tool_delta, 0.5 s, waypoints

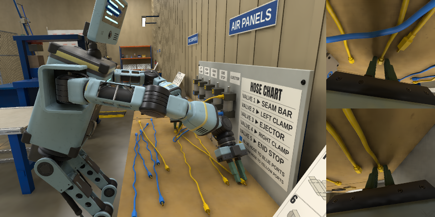R 273 450 653, 22 77 -60, 94 0 35, 17. L 78 450 1229, -8 84 54, -99 0 -14, 21. Base. Camera 466, -1 26 97, 100 3 0

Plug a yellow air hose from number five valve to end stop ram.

R493497492500500500483 L494501491500500500479 B500500500
